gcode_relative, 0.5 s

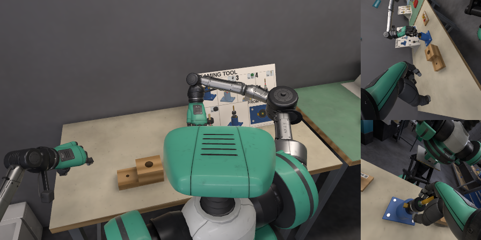R 451 -199 153, -1 -1 -100, -92 40 1, 51, tips 15 14 125, 21 79 126, 3 80 126, -12 80 122, -27 81 109. L 426 271 229, 49 4 -87, -9 100 -1, 41, tips 16 -9 125, 15 -84 126, 7 -44 74, -9 -40 66, -21 -39 60. Base. Camera -217 224 879, 69 -34 -64, -45 -89 0

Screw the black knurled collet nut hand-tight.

T1 G91 G1 X-0.2 Y0.2 Z0.3 A0.0 B0.0 C0.0 S22.2
T1 M100 (thumb) 0.5 12.6 -1.9
T1 M100 (index) 0.0 -9.5 -0.4
T1 M100 (middle) 0.8 -8.2 -1.2
T1 M100 (ring) 0.0 -11.5 0.0
T1 M100 (little) -0.1 -10.2 0.1
T2 G91 G1 X0.0 Y0.0 Z0.0 A0.0 B0.0 C0.0 S40.3
